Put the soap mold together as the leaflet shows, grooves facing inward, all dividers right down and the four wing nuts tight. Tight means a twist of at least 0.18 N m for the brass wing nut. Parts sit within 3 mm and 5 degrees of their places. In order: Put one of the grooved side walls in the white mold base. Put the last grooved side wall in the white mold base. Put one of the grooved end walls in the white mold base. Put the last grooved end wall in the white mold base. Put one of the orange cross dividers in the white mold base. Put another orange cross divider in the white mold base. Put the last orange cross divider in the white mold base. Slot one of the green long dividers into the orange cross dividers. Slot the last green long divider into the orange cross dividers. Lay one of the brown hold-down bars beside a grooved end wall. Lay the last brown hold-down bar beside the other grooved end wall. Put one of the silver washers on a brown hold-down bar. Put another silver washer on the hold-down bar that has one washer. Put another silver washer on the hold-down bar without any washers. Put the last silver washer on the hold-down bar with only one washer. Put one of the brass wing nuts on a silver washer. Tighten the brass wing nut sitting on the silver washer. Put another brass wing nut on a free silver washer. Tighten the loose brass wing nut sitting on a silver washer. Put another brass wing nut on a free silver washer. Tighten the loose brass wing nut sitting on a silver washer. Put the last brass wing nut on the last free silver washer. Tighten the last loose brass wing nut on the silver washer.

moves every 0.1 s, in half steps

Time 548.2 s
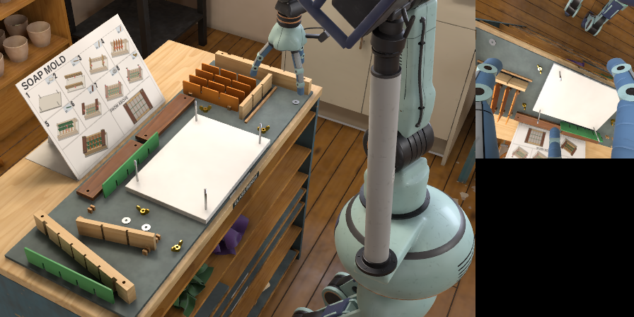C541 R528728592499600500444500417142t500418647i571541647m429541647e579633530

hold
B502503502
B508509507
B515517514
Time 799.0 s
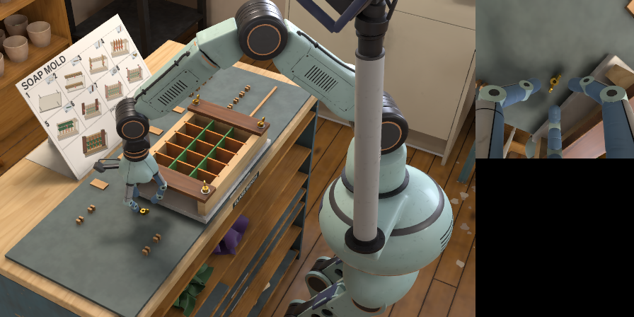C541 R440776523499600500540500592043t500470646i525514646m475514646e510664536

R500504500
hold
hold
R500512500
R500524500
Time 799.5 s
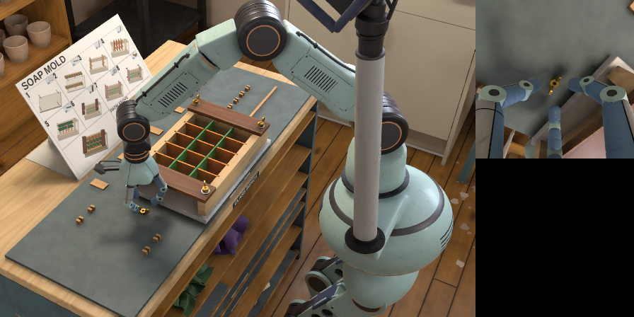C541 R440778523499600500540500592043t500470646i525514646m475514646e509664536

R500532500
R500532500
R500526500
R500520500
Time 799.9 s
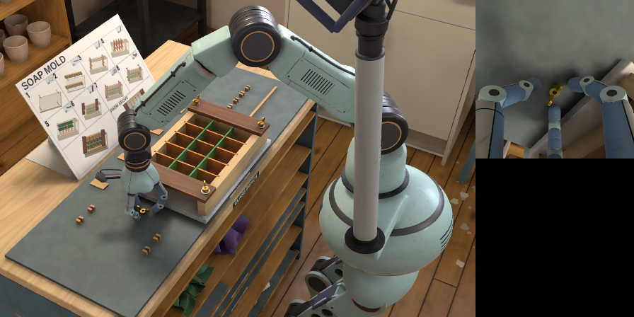C541 R440784523499600500540500592043t500470646i525514646m475514646e507667536

hold
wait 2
Rt500504500i496498500m504498500
hold
Rt500504500i496498500
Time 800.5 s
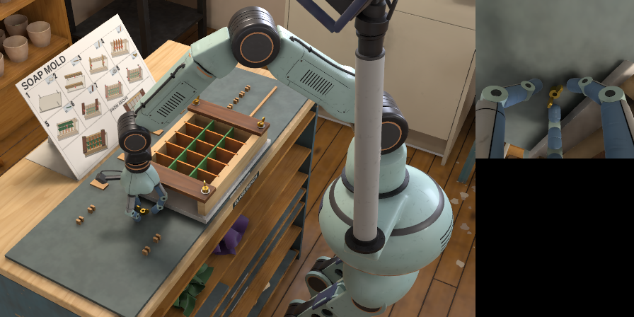C541 R440785523499600500540500592037t500473646i523513647m477513646e506668536

Rt500504500i496498500m504498500
Rt500504500i496498500m504498500
Rt500504500i496498500
Rt500504500i496498500m504498500
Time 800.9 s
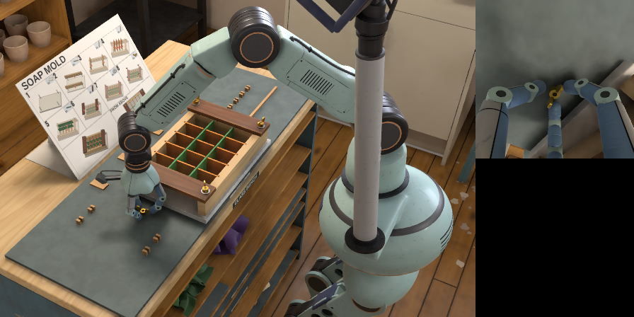C541 R440785523499600500540500592028t500478646i519511647m481511646e506668536

Rt500504500i496498500m504498500
Rt500504500i496497500m504498500
Rt500504500i496497500m504498500
Rt500504500i496497500m504498500
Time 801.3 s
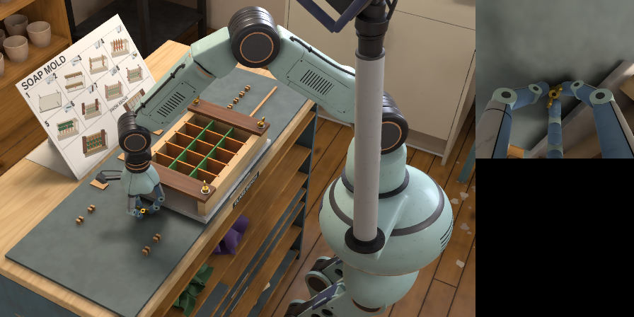C541 R440785523499600500540500592019t500483646i515508647m485509646e506668536

Rt500504500i495498500m504498500
Rt500499500i498499500m504497500
Ri500500499m504497500
Rm505497500
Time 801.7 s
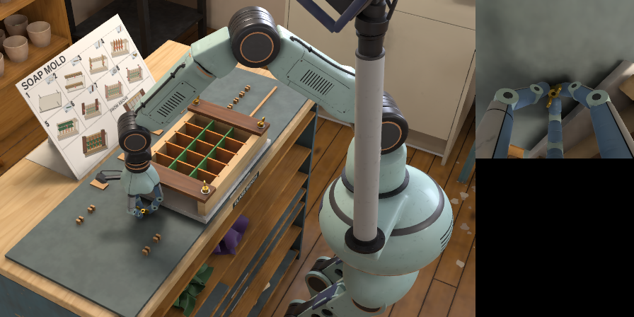C541 R440785523499600500540500592013t500483647i512507647m489507647e506668536

R500502500m505497500
Rt500501500i499499500m502499499
Rt500505498i494497497m505497496
R499496502t500506497i492495496m506496495
